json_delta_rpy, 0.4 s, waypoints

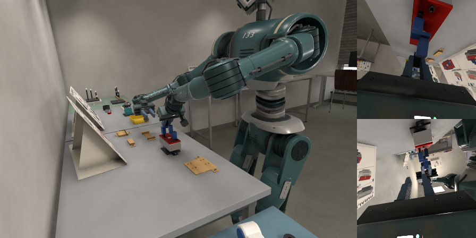R 477 -241 146, -18 97 -17, -98 -18 -1, 28. L 417 -130 131, 13 -70 -70, 98 18 0, 17. Base. Camera 584 782 421, -23 -93 -28, -96 26 -7

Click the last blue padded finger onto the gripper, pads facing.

{"right": {"position": {"x": -0.5, "y": 0.1, "z": 0.5}, "rotation": {"roll": 0.0, "pitch": 0.0, "yaw": -0.4}}, "left": {"position": {"x": 0.1, "y": 0.1, "z": -13.7}, "grip": 0.00}}
